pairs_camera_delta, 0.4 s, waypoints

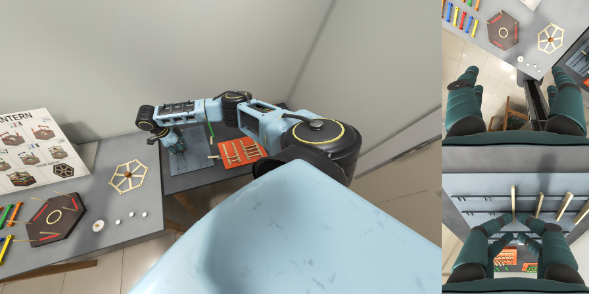R -184 1 689, 30 45 84, -28 -80 53, 6, tips 19 -11 131, 19 11 131, -19 11 131, -19 -11 131. L -520 73 250, 0 55 83, 69 -61 40, 112, tips 19 66 131, 19 -66 131, -19 -66 131, -19 66 131. Base. Head -47 57. Camera 1430, 0 -55 -84

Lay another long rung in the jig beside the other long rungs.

R: position x=+2 y=+10 z=+12 rotation rx=-0.4 ry=+0.2 rz=+0.3 grip=+6 thumb thumb_x=+0 thumb_y=-3 thumb_z=+0 index index_x=+0 index_y=+3 index_z=+0 middle middle_x=+0 middle_y=+3 middle_z=+0 ring ring_x=+0 ring_y=-3 ring_z=+0 | L: position x=+0 y=-1 z=+0 rotation rx=+0.0 ry=+0.0 rz=+0.0 | base forward=+0 left=+0 turn_left=+0.0 | head pan=+0.1 tilt=+0.0
